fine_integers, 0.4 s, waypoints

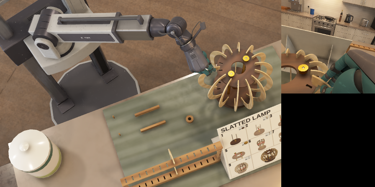R 636 439 1186, 28 39 -88, 90 -42 10, 0, tips 15 41 121, 23 57 122, 6 55 122, -8 29 64, -17 31 56. Base. Camera 1195 -48 2714, -39 12 -91, 57 81 -14
63561,43901,118565,-24052,-15820,-6834,0,1525,4146,12105,2340,5745,12175,585,5542,12222,-757,2891,6388,-1698,3060,5629,0,0,0

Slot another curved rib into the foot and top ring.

64178,45230,117741,-24035,-15814,-6848,12,1493,4974,11790,2321,5462,12087,577,5006,11982,-777,2917,6289,-1656,3057,5675,-3,-6,0
